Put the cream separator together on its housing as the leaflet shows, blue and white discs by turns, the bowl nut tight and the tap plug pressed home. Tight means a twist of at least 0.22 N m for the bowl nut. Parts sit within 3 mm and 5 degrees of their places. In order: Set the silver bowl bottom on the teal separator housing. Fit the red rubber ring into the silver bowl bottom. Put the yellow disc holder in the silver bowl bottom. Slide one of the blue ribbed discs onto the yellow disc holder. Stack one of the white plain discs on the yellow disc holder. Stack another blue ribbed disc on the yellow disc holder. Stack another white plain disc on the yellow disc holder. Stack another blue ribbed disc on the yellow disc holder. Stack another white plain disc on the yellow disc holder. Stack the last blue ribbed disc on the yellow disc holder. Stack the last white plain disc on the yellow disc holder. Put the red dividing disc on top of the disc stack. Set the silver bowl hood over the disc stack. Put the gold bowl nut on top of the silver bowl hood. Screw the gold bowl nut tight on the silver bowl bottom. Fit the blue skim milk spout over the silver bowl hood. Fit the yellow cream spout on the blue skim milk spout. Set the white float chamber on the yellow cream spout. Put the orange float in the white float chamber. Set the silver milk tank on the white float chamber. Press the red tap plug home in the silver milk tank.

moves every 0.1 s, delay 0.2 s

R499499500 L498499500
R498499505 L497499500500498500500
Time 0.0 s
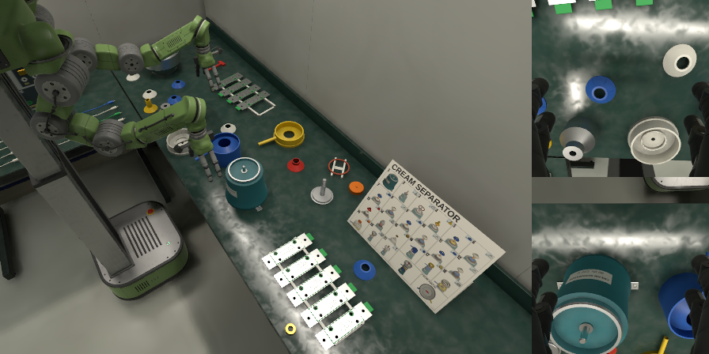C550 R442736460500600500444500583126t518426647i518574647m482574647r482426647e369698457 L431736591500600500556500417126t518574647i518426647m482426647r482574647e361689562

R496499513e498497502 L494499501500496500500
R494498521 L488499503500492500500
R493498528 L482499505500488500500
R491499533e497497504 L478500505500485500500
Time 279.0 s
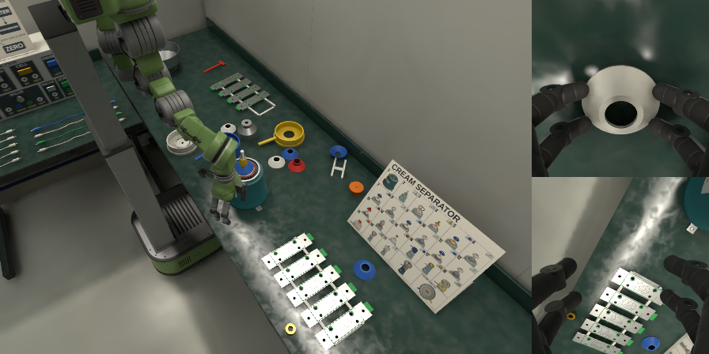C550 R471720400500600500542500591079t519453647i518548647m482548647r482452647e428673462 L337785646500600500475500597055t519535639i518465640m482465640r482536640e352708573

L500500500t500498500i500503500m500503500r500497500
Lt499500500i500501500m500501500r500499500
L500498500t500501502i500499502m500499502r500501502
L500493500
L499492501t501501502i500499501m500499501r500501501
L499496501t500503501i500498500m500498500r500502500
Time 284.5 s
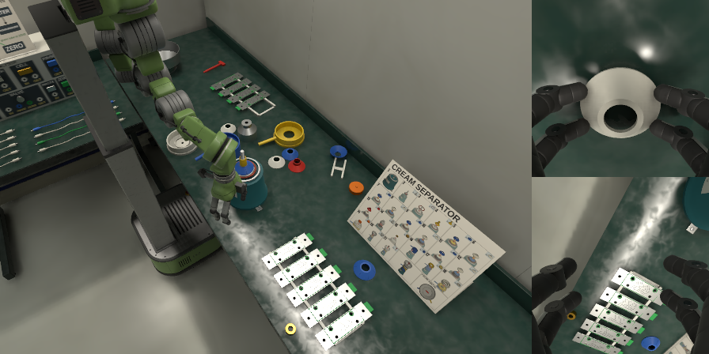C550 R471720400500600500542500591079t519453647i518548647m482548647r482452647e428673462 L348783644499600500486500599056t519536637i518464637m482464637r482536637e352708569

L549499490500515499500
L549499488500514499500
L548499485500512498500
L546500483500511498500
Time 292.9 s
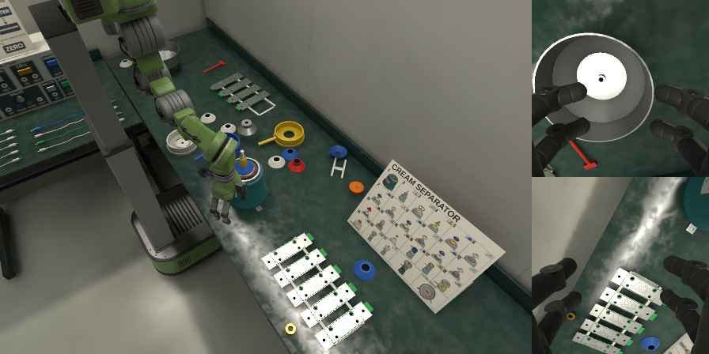C550 R471719400500600500542500591079t519453647i518548647m482548647r482452647e428673462 L328727706500600499472501596057t519536637i518463637m482464637r482536637e342678632

L454496506500491501500
L454496507501491500500
L454496507501492500500
L455496507501492501500
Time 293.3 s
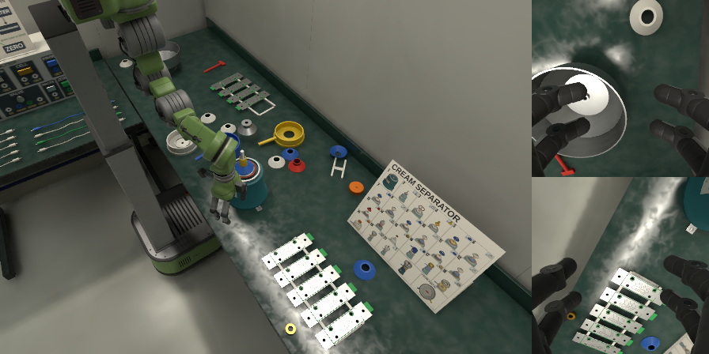C550 R471719400500600500542500591079t519453647i518548647m482548647r482452647e428673462 L309725710500600499460501592057t519536637i518463637m482464637r482536637e333672637

L457495507501492501500
L464496506501493501500
L473496505501495501500
L484498503501497500500
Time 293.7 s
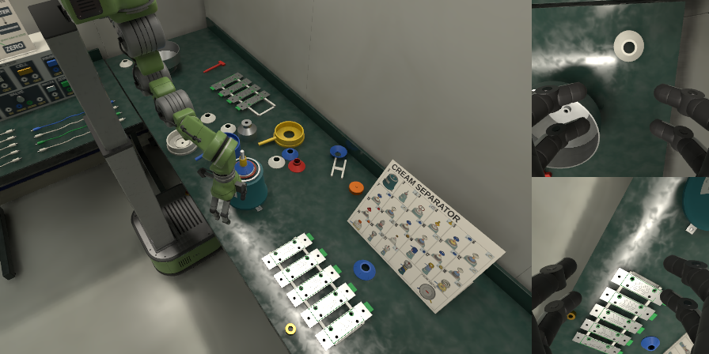C550 R471719400500600500542500591079t519453647i518548647m482548647r482452647e428673462 L291724713500600499450501587057t519536637i518463637m482464637r482536637e323662642

L493498501
hold
L501499499500500501500
hold
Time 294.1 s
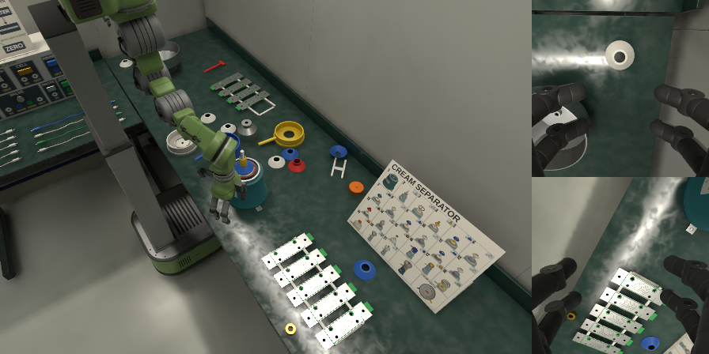C550 R471719400500600500542500591079t519453647i518548647m482548647r482452647e428673462 L285724714500600500447501585057t519536637i518463637m482464637r482536637e317653645

hold
R500502499 L500501499
R500505499e500504500 L500504499e500504500
R500510499e500509500 L500509499e500510500
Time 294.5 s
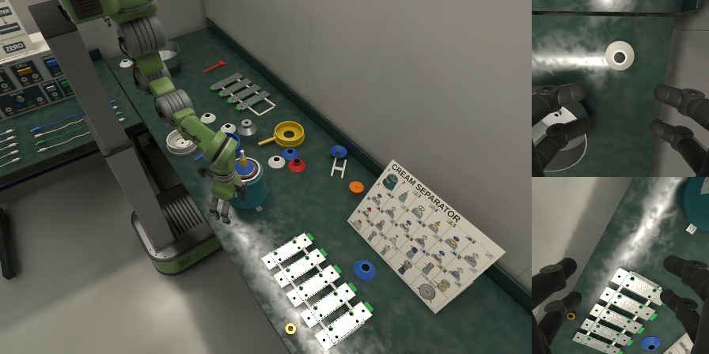C550 R471719400500600500542500591079t519453647i518548647m482548647r482452647e428673462 L285724714500600499447500585057t519536637i518463637m482464637r482536637e318653645

R500516499e500515500 L500515499e500517500
R500521499e500520500 L500519499e500520500
R500526499e500524500 L500524499e500520501
R501526499e500524500 L500525499e500521501
